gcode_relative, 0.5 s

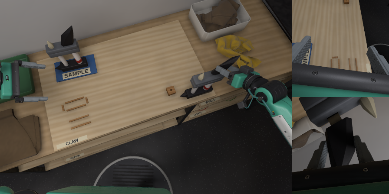R 604 -395 273, 71 46 -54, -31 89 34, 51. L 487 291 347, 23 -76 -61, -97 -20 -12, 110. Base. Camera 213 -83 1002, 33 1 -94, 3 -100 0

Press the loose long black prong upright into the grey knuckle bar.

T1 G91 G1 X0.1 Y-0.2 Z-11.2 A0.0 B0.0 C0.0 S41.0
